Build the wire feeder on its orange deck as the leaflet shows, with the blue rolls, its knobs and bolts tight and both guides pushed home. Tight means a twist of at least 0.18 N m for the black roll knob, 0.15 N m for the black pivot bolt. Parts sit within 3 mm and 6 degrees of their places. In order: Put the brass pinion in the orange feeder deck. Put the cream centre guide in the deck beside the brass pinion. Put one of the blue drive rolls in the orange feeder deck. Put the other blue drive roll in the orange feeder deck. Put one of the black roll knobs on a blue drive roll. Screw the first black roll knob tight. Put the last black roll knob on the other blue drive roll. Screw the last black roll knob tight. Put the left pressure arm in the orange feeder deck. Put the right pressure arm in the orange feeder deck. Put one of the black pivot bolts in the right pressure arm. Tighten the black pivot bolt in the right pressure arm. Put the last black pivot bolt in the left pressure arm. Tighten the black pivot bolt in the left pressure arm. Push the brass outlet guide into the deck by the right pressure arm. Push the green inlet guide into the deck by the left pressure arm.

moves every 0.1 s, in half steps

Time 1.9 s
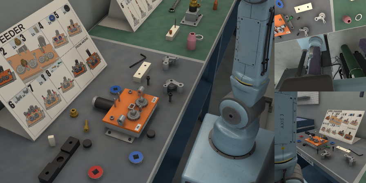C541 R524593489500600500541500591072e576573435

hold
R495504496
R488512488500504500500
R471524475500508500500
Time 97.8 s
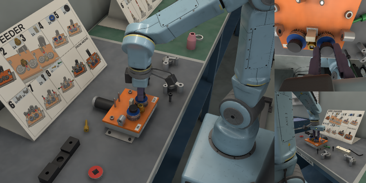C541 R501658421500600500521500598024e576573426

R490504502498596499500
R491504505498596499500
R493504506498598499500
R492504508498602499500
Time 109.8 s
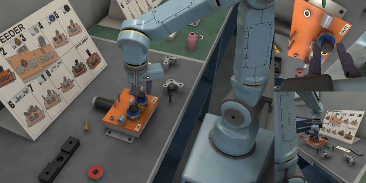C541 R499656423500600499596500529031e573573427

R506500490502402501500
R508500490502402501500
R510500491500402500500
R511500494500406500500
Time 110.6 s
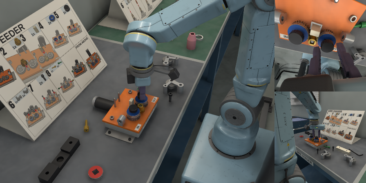C541 R503656421500600500490500600031e578573424

R511500505500406500500
R510500506500406500500
R508500508502404501500
R506500511499406502500
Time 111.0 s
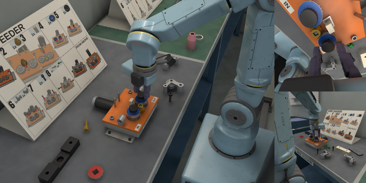C541 R505656422500600500422500562031e580572424

R506500511499406502500
R502502510500416500500
R500508506500440500500
R496510505500468500484
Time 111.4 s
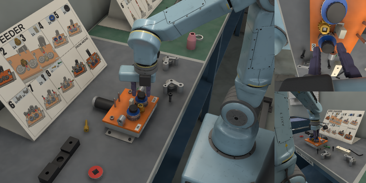C541 R506657424500600500400500507031e580572424

R498506504500486500500
hold
hold
R503500499500512500500
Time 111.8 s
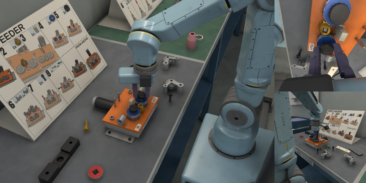C541 R505658424500600500400500501025e579572424

R502500496500540500500
R500500494500566500500
R498500490500584500500
R496500490500594500500
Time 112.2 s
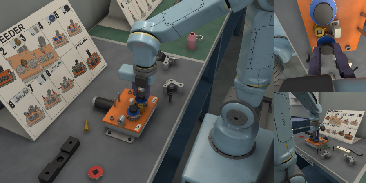C541 R505658423500600500409500542025e579572424

R495500491500596500500
R494500493500596500500
R492500494500596500500
R491500496498598499500
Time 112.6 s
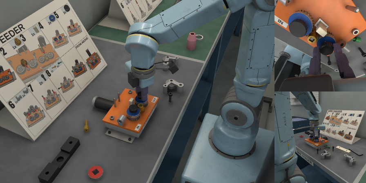C541 R503658422499600500460500592025e578573425

R490500498498598499500
R491500501500596500500
R490500502500596500500
R492500503498598499500
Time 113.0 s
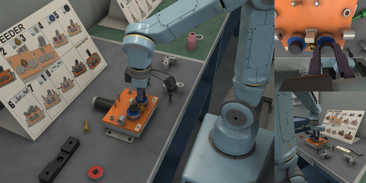C541 R501658421499600500530500595025e575573426

R491500505498600499500
R492500508498600499500
R494500508498602499500
R496500509500600500500
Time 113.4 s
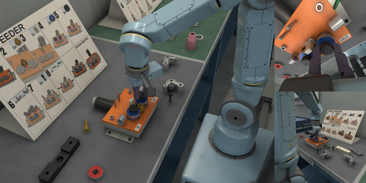C541 R499658423500600500587501549025e574573427

R498500510500600500500
R500500511500600500500
R502500512498602499500
R504500510498604499500
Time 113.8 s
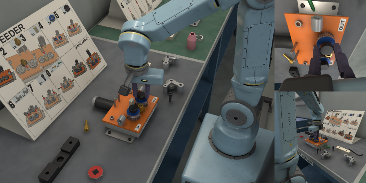C541 R499658425500600500597500475025e573573428

R507500509500604500500
R510500508500606500500
R510500506500602500500
R511500505500598500500
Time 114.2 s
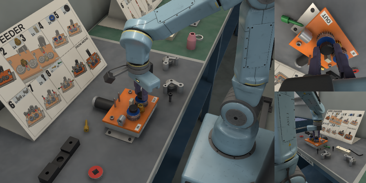C541 R500658427499600500551500414025e575573427

R509500504498584499500
R508500501498556499500
R504500500500530500500
hold
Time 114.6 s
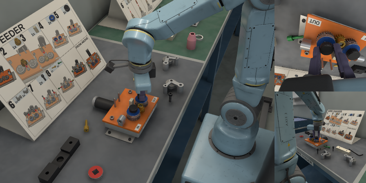C541 R502658427499600500508500400025e576573426

R502500501500502500500
hold
hold
R502500501501500498515
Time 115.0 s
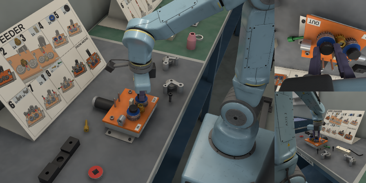C541 R502658427499600500507500400025e576573426

R502500501501500498506
hold
hold
R498498499500492500500
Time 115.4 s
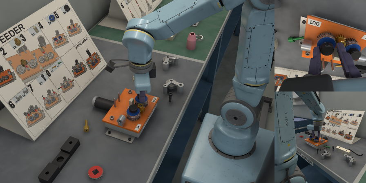C541 R502658428500600500507500400031e576573426

R497490503500480500500
R494488504500464500500
R493492501500448500500
R491498496500430500500
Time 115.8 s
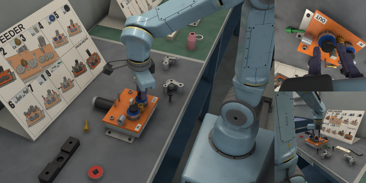C541 R501656428500600500539500408031e576573427

R490500494500412500500
R490502492500402500500
R491502490500400500500
R494500489500400500500
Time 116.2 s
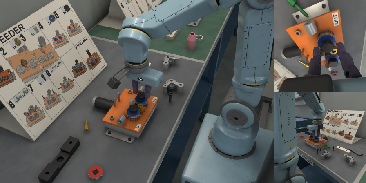C541 R499656426500600500590500456031e574573428

R496500488500398500500
R499500487500396500500
R501500487500398500500
R503500488500400500500
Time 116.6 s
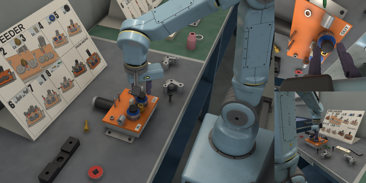C541 R498656423500600500595500532031e573573428

R505500487500398500500
R509500489500400500500
R510500491500400500500
R511500494502398501500
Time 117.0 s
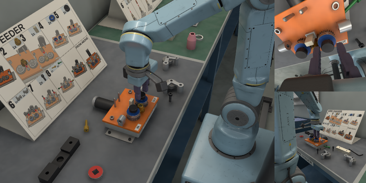C541 R500656421500600499547500588031e575573427

R513500495502402501500
R514500497500404500500
R511500500500408500500
R511500505500408500500
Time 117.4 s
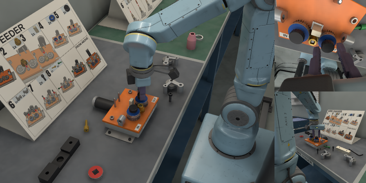C541 R503656421500600500477500597031e577573425

R511500505500408500500
R510500506500406500500
R510500508500406500500
R509500510500408500500
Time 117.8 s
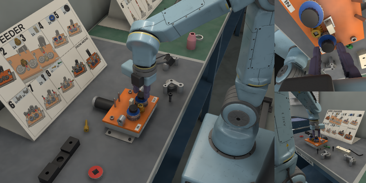C541 R505656422500600500419500559031e579572425

R506500511500406500500
R504500510499410502500
R499506508499432502500
R496510505500458500484
